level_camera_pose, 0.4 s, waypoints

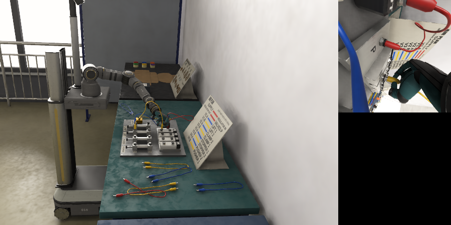R -1 754 1556, -12 46 -88, 97 -14 -20, 0, tips 11 30 89, 16 46 91, 5 38 53. Base. Camera 832, 2 39 92, 100 -6 0
R500688639488546412597486480000t500500500i500500500m500500500 B500500500

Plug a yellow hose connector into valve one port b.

R500690639488546412597487480001t506518489i505481485
